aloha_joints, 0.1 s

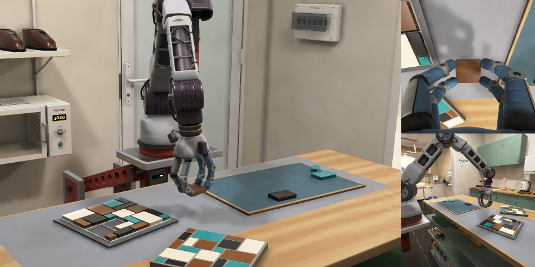R joints 27 34 97 7 52 -127, 800 -232 82, -1 11 -99, -10 99 11, 41, tips 18 -28 146, 18 29 146, -18 29 146, -18 -28 146. Torso joints 405. Camera 1945 -1087 570, -77 59 -23, 60 80 2
[0.464, 0.602, 1.697, 0.121, 0.905, -2.216, 0.32, 0.018, -0.028, 0.146, 0.018, 0.029, 0.146, -0.018, 0.029, 0.146, -0.018, -0.028, 0.146, 0.405]

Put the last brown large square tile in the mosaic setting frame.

[0.556, 0.646, 1.613, 0.130, 0.974, -2.326, 0.20, 0.018, -0.017, 0.143, 0.018, 0.012, 0.141, -0.018, 0.013, 0.142, -0.018, -0.013, 0.142, 0.405]
